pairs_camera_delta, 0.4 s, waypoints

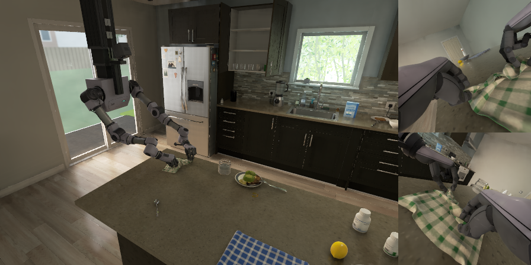R -192 249 1614, 30 82 49, 95 -28 -12, 11, tips 15 34 123, 22 60 125, 5 61 124, -11 40 65, -27 38 59. L -70 211 1697, 16 96 -22, -49 28 83, 13, tips 15 -33 124, 22 -61 126, 5 -61 125, -11 -40 66, -27 -37 60. Base. Camera 852, 0 -93 -37

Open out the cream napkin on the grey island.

R: position x=-1 y=+1 z=+0 rotation rx=-0.7 ry=-2.5 rz=+3.2 grip=-3 thumb thumb_x=+0 thumb_y=-1 thumb_z=+1 index index_x=+0 index_y=+1 index_z=+1 middle middle_x=+0 middle_y=+0 middle_z=+1 ring ring_x=+0 ring_y=+0 ring_z=+1 little little_x=+0 little_y=+0 little_z=+0 | L: position x=-1 y=+0 z=+2 grip=+1 thumb thumb_x=+0 thumb_y=+0 thumb_z=+0 index index_x=+0 index_y=+0 index_z=+0 middle middle_x=+0 middle_y=+0 middle_z=+0 ring ring_x=+0 ring_y=+0 ring_z=+1 little little_x=+0 little_y=+0 little_z=+0 | base forward=+0 left=+0 turn_left=+0.0
